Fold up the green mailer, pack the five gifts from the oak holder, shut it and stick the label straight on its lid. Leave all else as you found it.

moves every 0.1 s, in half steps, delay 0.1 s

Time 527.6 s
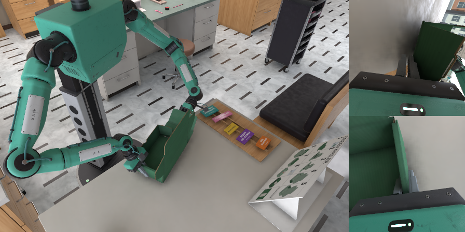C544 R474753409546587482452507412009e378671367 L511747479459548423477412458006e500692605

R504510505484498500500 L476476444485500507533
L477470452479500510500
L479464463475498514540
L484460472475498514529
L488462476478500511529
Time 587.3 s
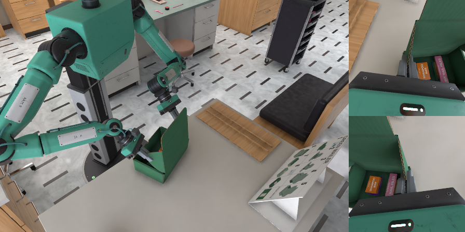C544 R481717406570567475469498405002e363663373 L511717459558567454436502423002e503707570

R492516525493538475500e503592556 L475518498481462481500
R483522520489522469500e480560548 L475524507479478474500
R478526516484512465500e466540542 L475528513479490468500
R477530514481504462500e464530539 L476532516478496464500
R480530510479500466500e471524533 L481532515480500464500
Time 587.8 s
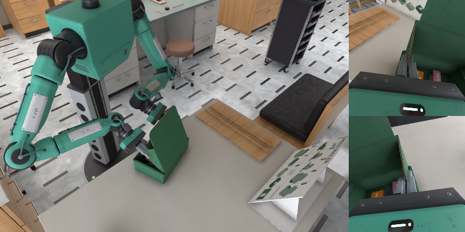C544 R478721412574543449441505419002e361685388 L504721458583543464463495407002e489714564

R485526508482500471500 L486530512483502467500
R490522505484500478500 L491524510487502475500
R492514504488498486522 L495518509493502483500
R495508503494498494500 L496510507497502491500
hold
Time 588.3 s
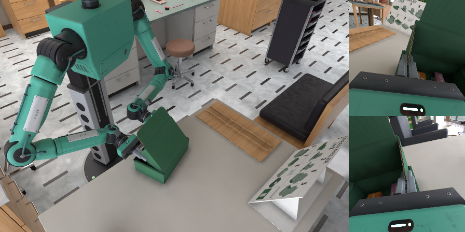C544 R474728413583513446444508417003e356690395 L500728460590514458459493409002e487715568

L499502504
hold
R486496510
R468492521500500500504
R448490525
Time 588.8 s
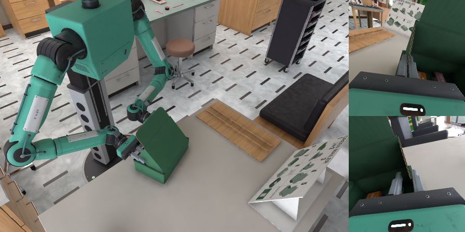C544 R473729414583513446445507417024e355690395 L500728460590512458458493409002e487715569

R435490519500500500505
R443484501508494507500
R466476483522482517506
R480468471535470530500
R484462470545458542500e479308414
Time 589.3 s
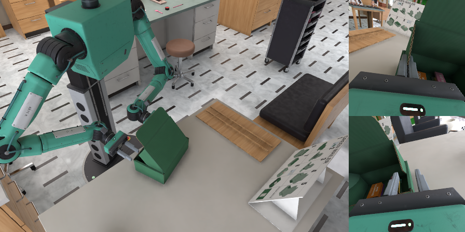C544 R460725415585522452449511414039e346677388 L500728460590512458458493409002e488715569

R485458476547456544506e490298432
R488460490537464537500e504336455
R495468494523472528500e515382473
R497472497517474524500
R496470492514476523506
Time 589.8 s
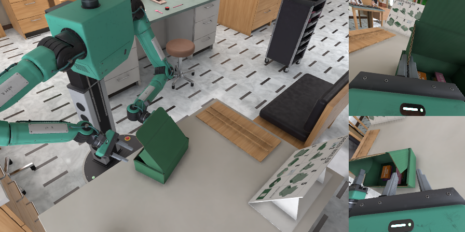C544 R456716410579561495473528408045e346633372 L500728460590512458459493409002e487715569

R499466496503476522500e515432492
R504462499494472519500e530434491
R505462504490470520500 Le508498496
R510456503486468519509e571398489
R516452503476460522500e605368494
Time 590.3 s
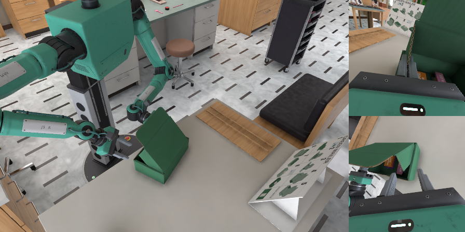C544 R457707408564576513490525404051e352612370 L500728460590512458459493409002e488715568

R522448503467452523500e635346511
R525446506463446524500e652334536
R530450505458440526500e658348559
R537460510455432530500e638398554
R551480531455426530500e624470527
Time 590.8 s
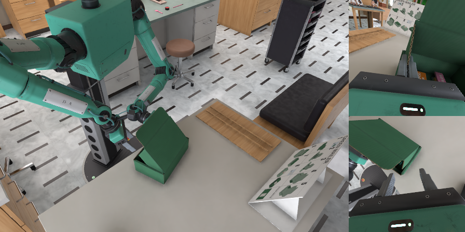C544 R463694408539591511533498406060e387573376 L500728460590512458459494409002e488715568

R561500553459424529500e625522504
R566510569467432525500e633542505 L499500502499500502500
R565512579475446519504e629548512
R547514578488470511500e595554505
R524518569499490504500e561560494
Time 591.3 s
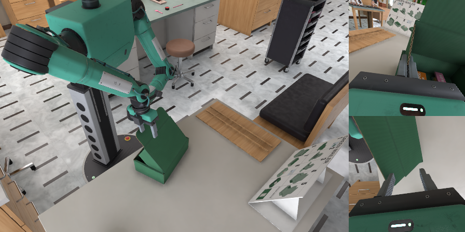C544 R479694423512599494584486448061e422575381 L500728460590512458458493409002e488715568

R506520554502500501500e539556489
R497522543504500501500e531544495
R494528532503500503500e528536498
R493534523503502503500e522538497
R494538513504502501500e516540495
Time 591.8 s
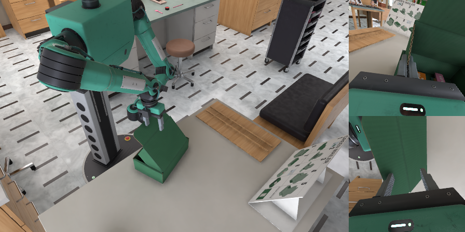C544 R482700436508600495587490452064e434588380 L500729461590511458458492410002e488715569

R496530507e510528495
R499516502
R500506500501502498500
hold
hold
